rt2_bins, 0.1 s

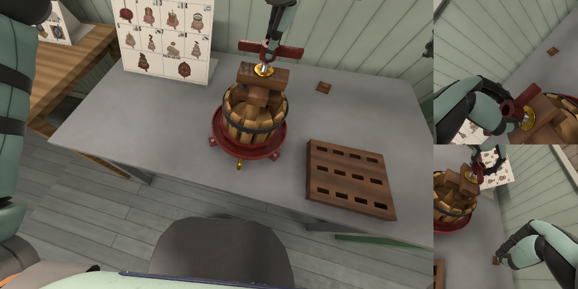R 444 -305 351, 8 -16 -98, 88 48 -1, 0, tips 10 35 104, 16 40 105, 6 38 53. L 497 -75 317, 1 0 -100, -98 19 -1, 25, tips 12 -18 104, 21 -54 105, 5 -56 105. Base. Camera 185 4 499, 46 5 -89, 7 -100 -2

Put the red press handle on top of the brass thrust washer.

0 128 128 128 128 128 128 254 128 128 128 128 128 128 128 128 128 128 128 126 131 128 128 224 128 128 128 128 128 128 128 128 128 128 128 128
